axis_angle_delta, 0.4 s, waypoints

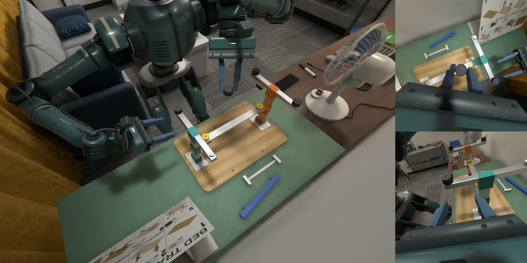R 410 -213 211, 1 93 -37, 100 -1 0, 62. L 489 -24 352, 40 -28 -87, -60 -80 -1, 27. Base. Camera 763 -289 697, -48 27 -83, 55 84 -4

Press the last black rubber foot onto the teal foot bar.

right position: 0.0 0.0 0.0
left position: 5.6 -9.2 -4.8; rotation: -0.20 -0.18 0.96 5.0; gripper: 0.0
base: 0.0 0.0 0.0
